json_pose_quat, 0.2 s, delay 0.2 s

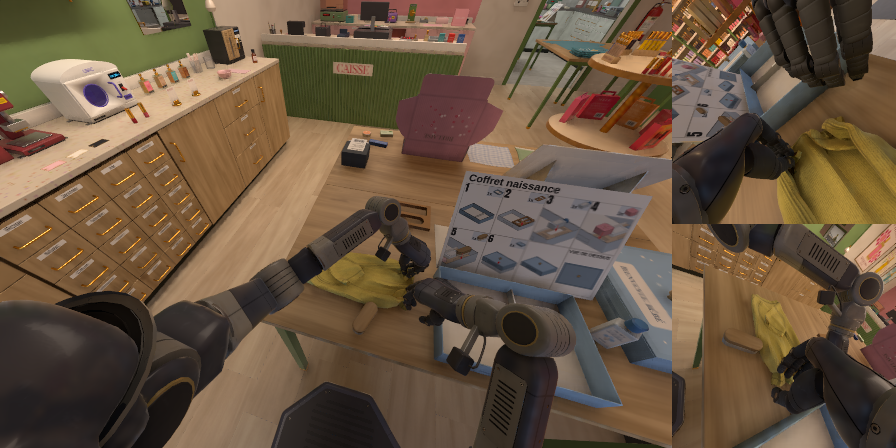R 352 -115 92, 6 6 -100, 65 75 9, 22, tips 15 28 124, 21 66 125, 4 65 126, -13 66 122, -27 68 110. L 495 -105 29, 0 0 -100, 10 100 0, 0, tips 16 -38 125, 21 -50 126, 6 -47 126, -12 -47 121, -28 -49 109. Base. Head 14 48. Camera 110 19 619, 65 17 -74, 25 -97 0
{"right": {"position": [0.352, -0.115, 0.092], "rotation": [0.018, 0.350, 0.936, 0.040], "gripper": 0.022, "thumb": [0.015, 0.028, 0.124], "index": [0.021, 0.066, 0.125], "middle": [0.004, 0.065, 0.126], "ring": [-0.013, 0.066, 0.122], "little": [-0.027, 0.068, 0.110]}, "left": {"position": [0.495, -0.105, 0.029], "rotation": [0.001, -0.050, -0.999, 0.000], "gripper": 0.000, "thumb": [0.016, -0.038, 0.125], "index": [0.021, -0.050, 0.126], "middle": [0.006, -0.047, 0.126], "ring": [-0.012, -0.047, 0.121], "little": [-0.028, -0.049, 0.109]}, "base": [0.000, 0.000, 0.000], "head": [0.251, 0.830]}

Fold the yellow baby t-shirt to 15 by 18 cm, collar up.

{"right": {"middle": [0.004, 0.066, 0.125]}, "left": {"position": [0.506, -0.106, 0.025], "rotation": [0.000, -0.050, -0.999, 0.000], "thumb": [0.020, -0.078, 0.104], "index": [0.018, -0.028, 0.115], "middle": [0.005, -0.037, 0.120], "ring": [-0.012, -0.048, 0.121], "little": [-0.028, -0.050, 0.109]}}
